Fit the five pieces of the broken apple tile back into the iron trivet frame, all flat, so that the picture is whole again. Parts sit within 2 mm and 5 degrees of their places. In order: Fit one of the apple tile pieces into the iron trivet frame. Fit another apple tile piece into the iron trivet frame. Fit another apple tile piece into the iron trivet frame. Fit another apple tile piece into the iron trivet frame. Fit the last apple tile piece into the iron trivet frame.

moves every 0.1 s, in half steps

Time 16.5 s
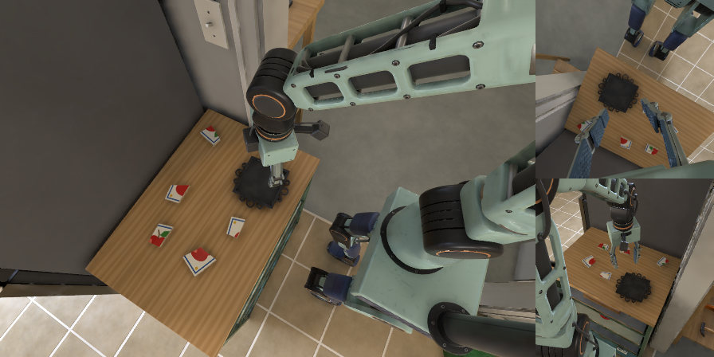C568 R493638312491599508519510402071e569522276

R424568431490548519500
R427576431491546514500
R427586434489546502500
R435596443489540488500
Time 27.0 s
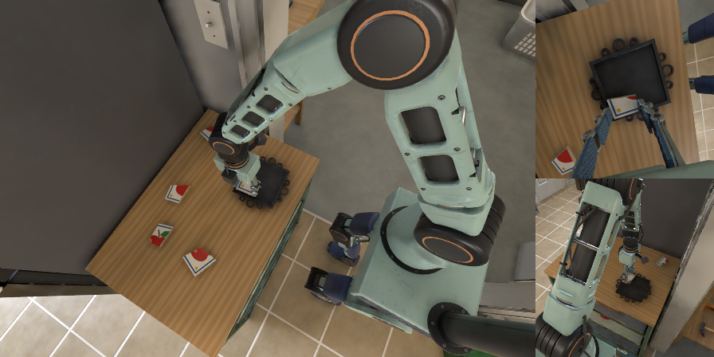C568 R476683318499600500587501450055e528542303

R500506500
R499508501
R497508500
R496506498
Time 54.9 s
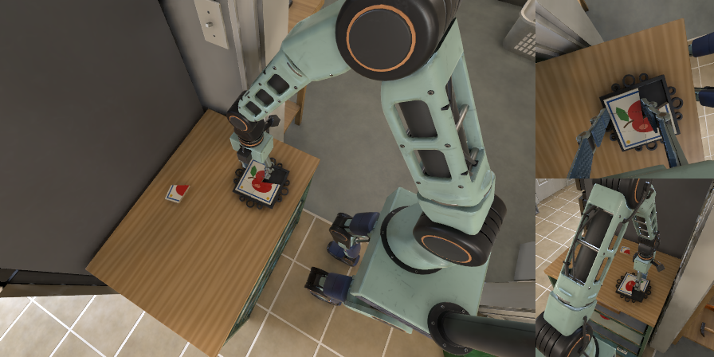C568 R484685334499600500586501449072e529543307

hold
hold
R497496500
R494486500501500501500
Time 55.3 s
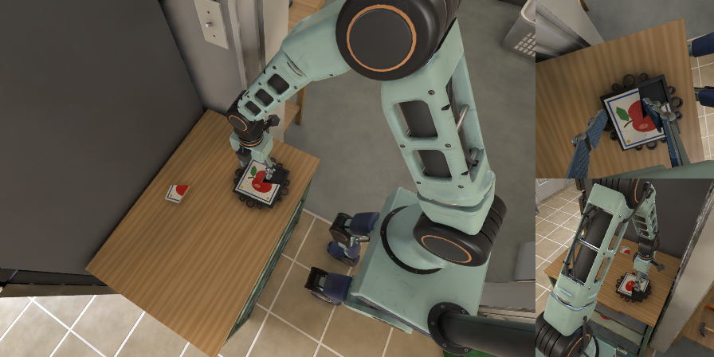C568 R484685334499600500586501449078e530543307

R480472496507498510500
R451464487516496526500
R422464479521496538500
R401470470518494538500
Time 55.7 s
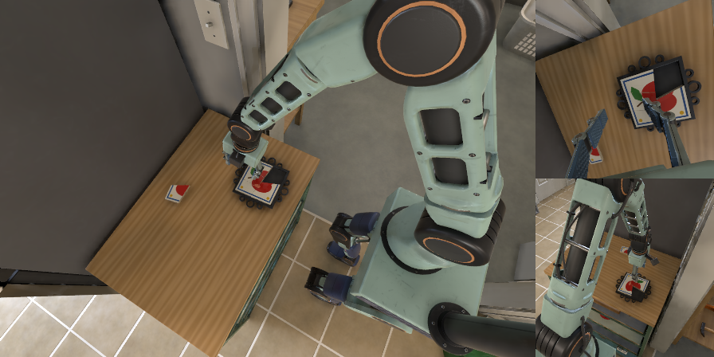C568 R471677331478597512584525453078e533538301

R387480467513492529500
R380490468505492517500
R380496468500492508500
R383500471498492504500
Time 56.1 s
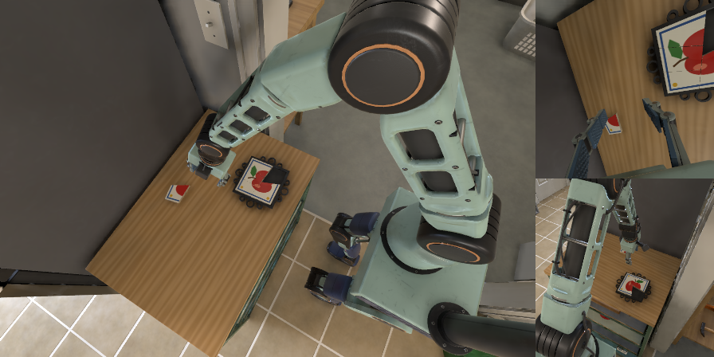C568 R445675324467593513584536459078e525541296

R388504471497492497500
R401512473491492481500
R411518475488494468500
R429524481486496464500
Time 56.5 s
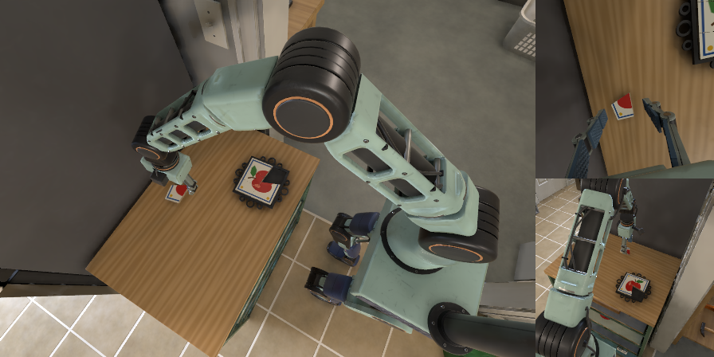C568 R425678319483598505590518461078e510556297

R447528483489496464500
R468526488493498474500
R486522494496500490500
R499512499499500499500
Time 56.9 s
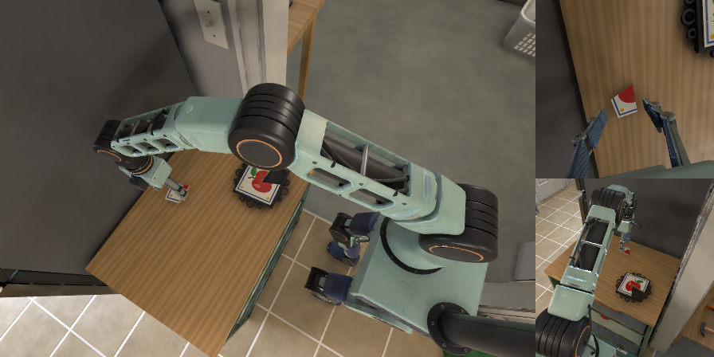C568 R419684316499600500592500462078e498576298

hold
R499500501
hold
hold
R500504500
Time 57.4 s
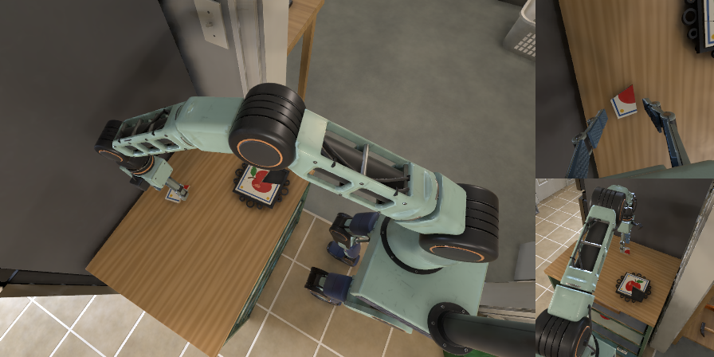C568 R419684316499600500592501462078e498576298

R499512501500500503500
R500516500
R500516500
R499514499
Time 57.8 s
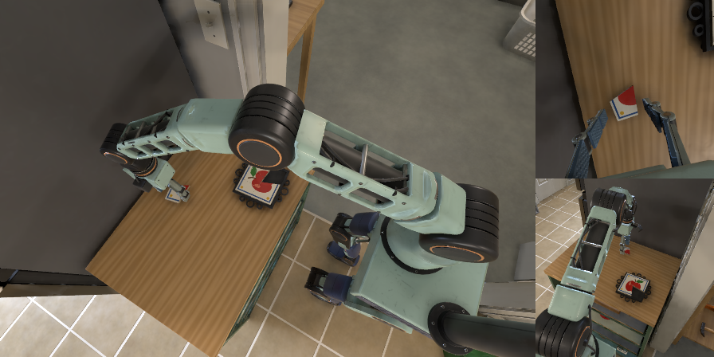C568 R419687316498600500592502462078e497577299

R499510499
hold
R500502500
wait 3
R501500499
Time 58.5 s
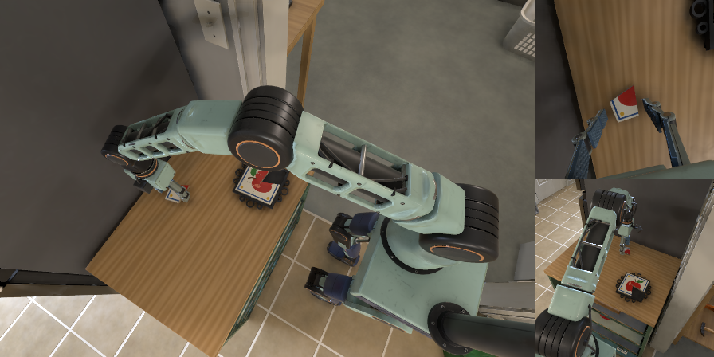C568 R419688316498600500592502462078e497578299

R503502497
hold
R501502499
hold
hold
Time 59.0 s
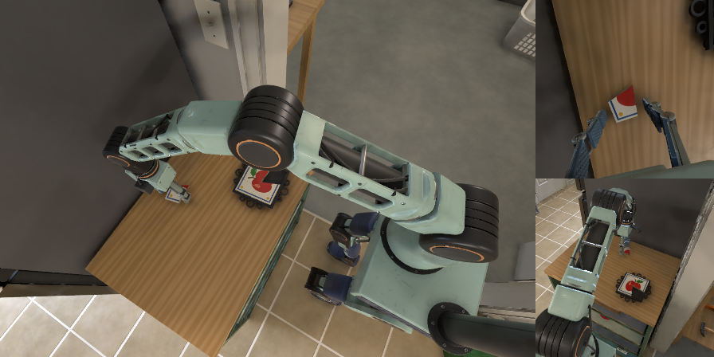C568 R420689316498600500592502462078e497577298

hold
R500500500500500500466
hold
hold
hold
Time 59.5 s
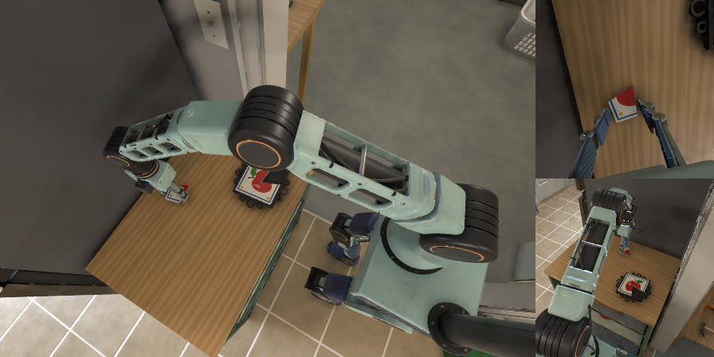C568 R420689316498600500592502462053e497577298

hold
hold
R501492501
R504480502501502501500
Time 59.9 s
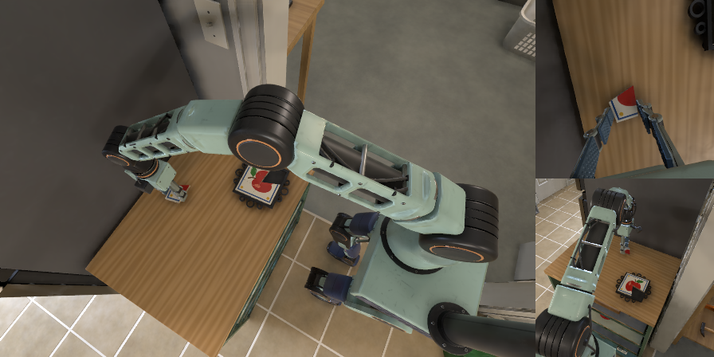C568 R420688316498600500592502461051e497577298

R514468504501514510504e523446487
R532462506504536523500e548404479
R552464510504558531500
R563472511498570534500
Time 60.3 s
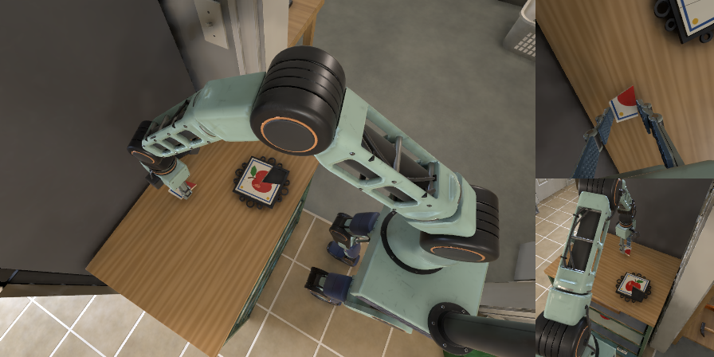C568 R427680318480598505574519435051e506559295

R569480514493578531500
R571484514489580526500
R570488512483578520500
R571492514478580514500
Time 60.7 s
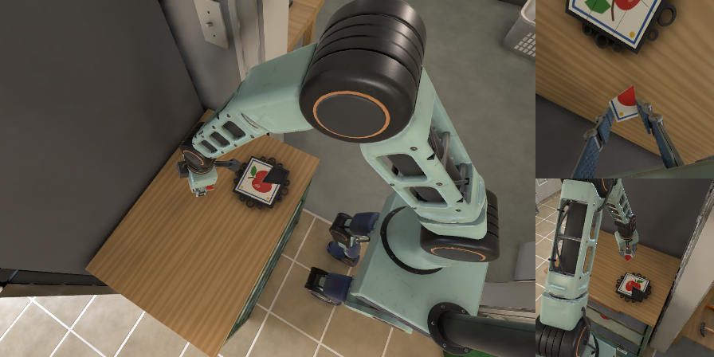C568 R443677321466593513519520404051e519545290

R570494515475580509500
R569494514474582507500
R569496511474582507500
R569496514475580509500
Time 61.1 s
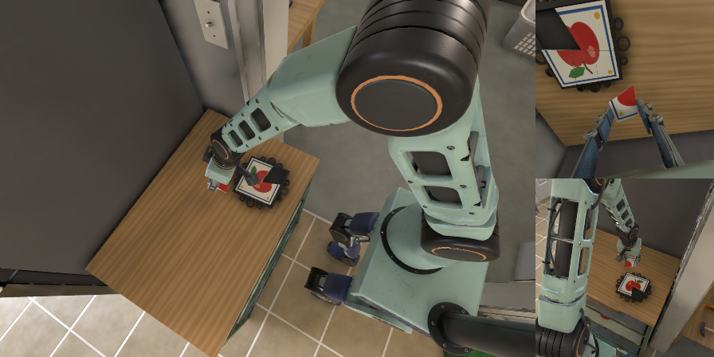C568 R458675325468594515459500409051e526539288

R569498514475580509500
R570498512475582509500
R573498513476582506500
R572502511476580506500
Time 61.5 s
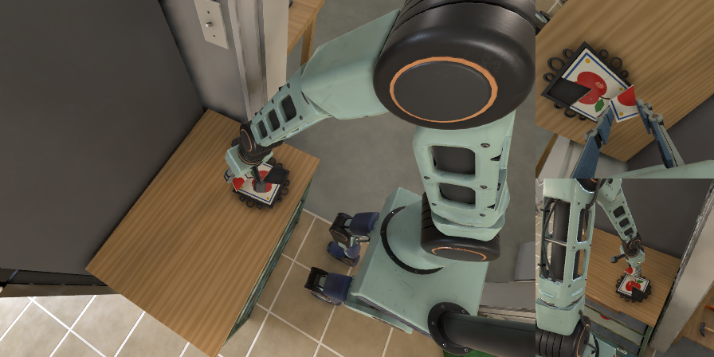C568 R475675328472595516414483452051e532535287

R570506512476582503500
R569506514476580497500e489500464
R567508512474580489500e470510454
R566512511474580483500e458522459
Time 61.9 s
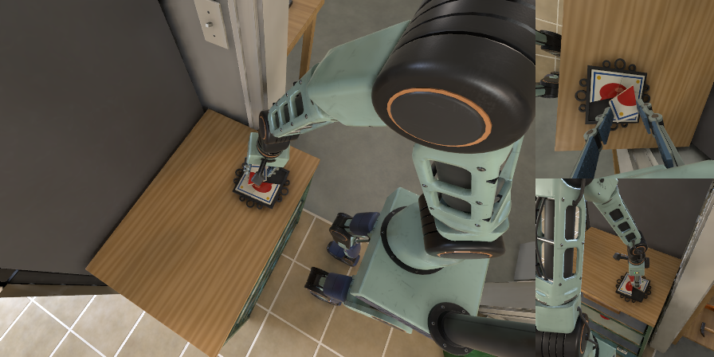C568 R490677330484598511403482514051e532534281

R563514511476572479500e451528469
R553514509480556478500e449532482
R539516508485540481500
R522518504492520488500
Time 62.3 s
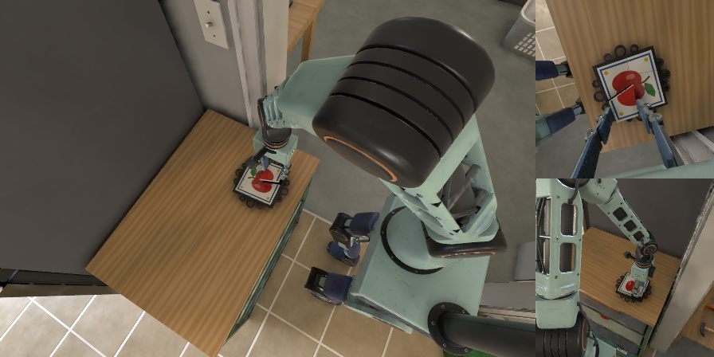C568 R501680331500600501414500551051e522540278

R510516502497506494500
hold
hold
hold
R501500499
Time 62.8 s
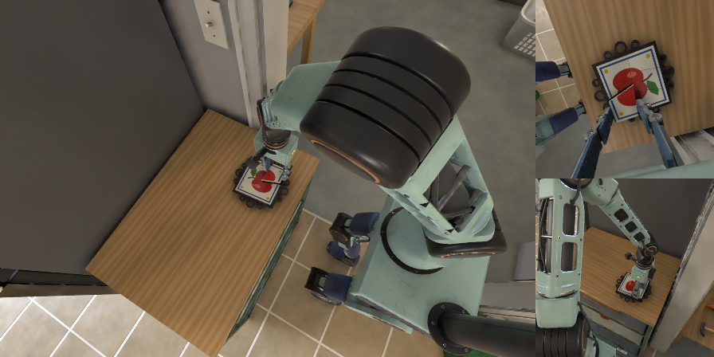C568 R502681331502600500414502551051e519542278

R503502500
R503504500
R501506499
R501506499500498500500
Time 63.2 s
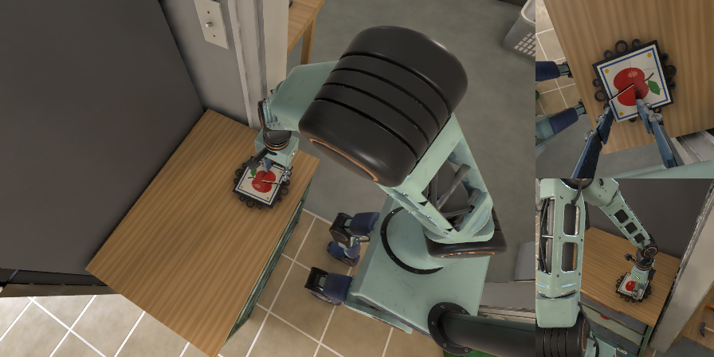C568 R502683331502600500414502551051e519542279

R499506499
R496506498
R496506498
R499504499499500501500
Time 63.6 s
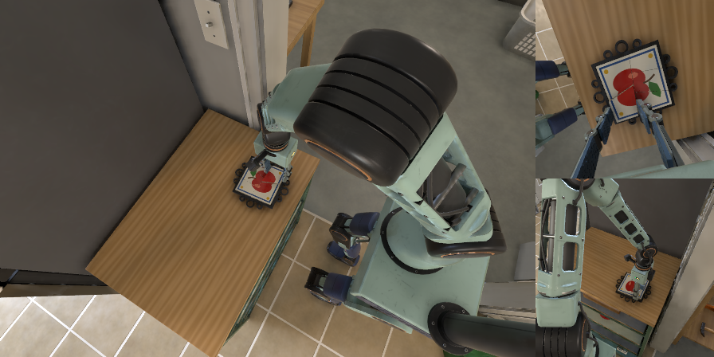C568 R501684331502600500414502551051e518543279

R501502499500500506500
R503502500504500510500
R503502500505500509500
R504502499504500507500
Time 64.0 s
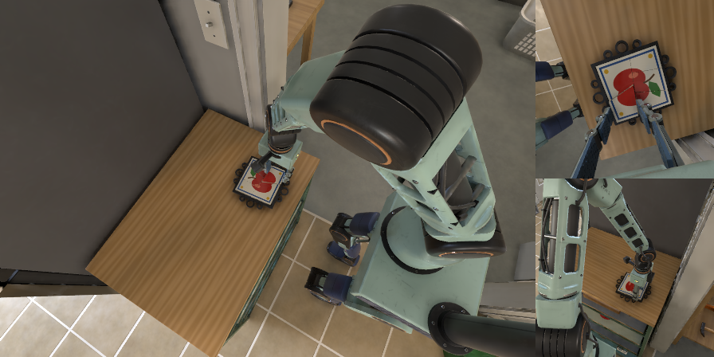C568 R502684331496600503414495551051e521541281

hold
hold
hold
R500500500500500500515
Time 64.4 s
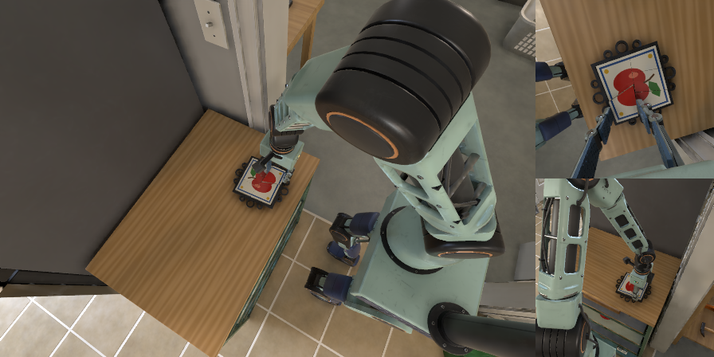C568 R502684331495600503414494551051e523540282

hold
hold
R500500500
hold
hold
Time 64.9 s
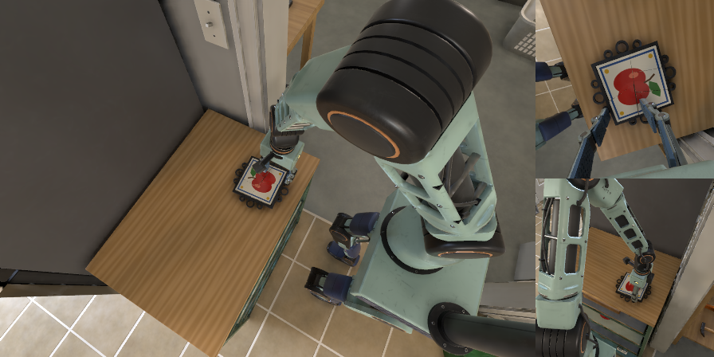C568 R502684330494600503414494551066e523540282

R500498500
R500494500
R500484500501500501500
R501470499504500504500
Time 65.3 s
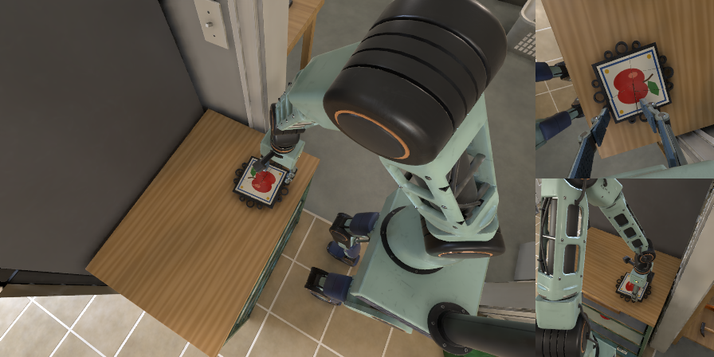C568 R502682331493600504414493551066e524539282

R506456495508500509500
R513442494515500516500
R519434488520500522500
R525436483520500522500
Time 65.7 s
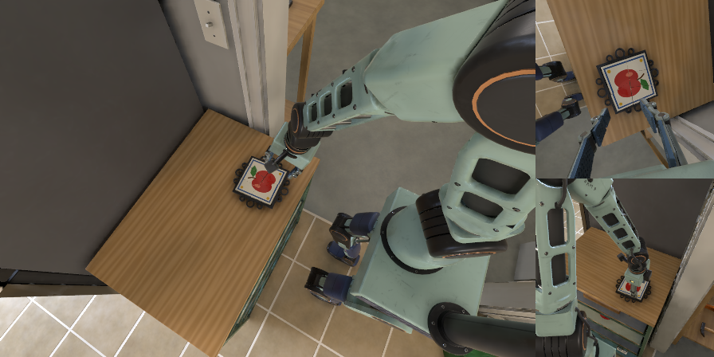C568 R505669329480597515416475549066e543528277

R521448484513500515500
R510468491505500506500
hold
hold
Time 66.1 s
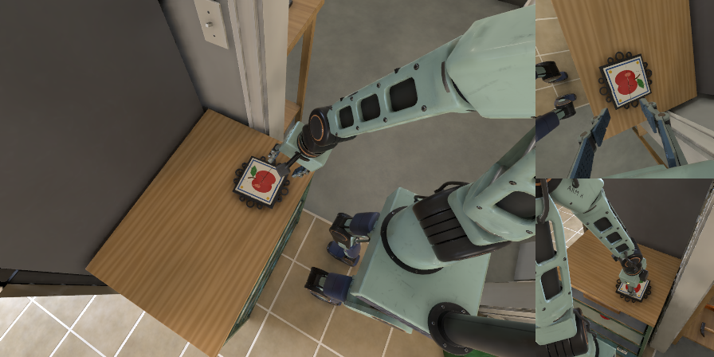C568 R507663327475595519418469547066e559523275

hold
hold
hold
hold
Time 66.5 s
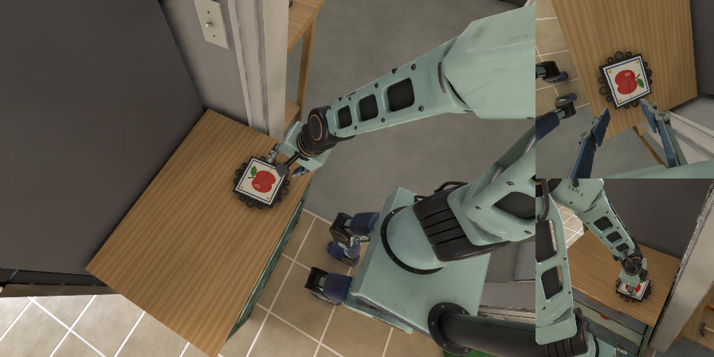C568 R507663327476595519418469547066e558524275

hold
hold
hold
hold
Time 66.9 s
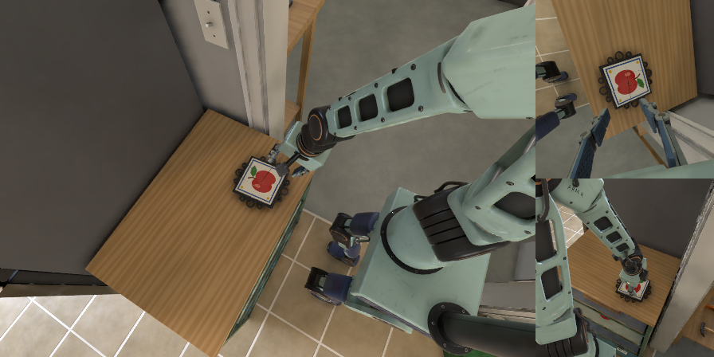C568 R507663327476595519418469547066e558524275

done
